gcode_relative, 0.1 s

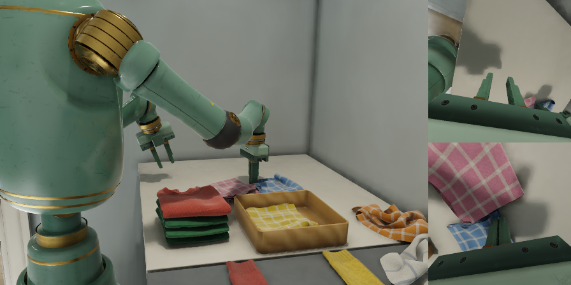R 550 -123 820, -1 -3 -100, 30 95 -3, 2. L 360 93 862, 35 -2 -94, 89 -30 34, 30. Base. Camera -233 -977 1222, 58 78 -24, 81 -59 1

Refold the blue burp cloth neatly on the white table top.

T1 G91 G1 X0.2 Y-1.0 Z2.8 A0.0 B0.0 C0.0 S0.0
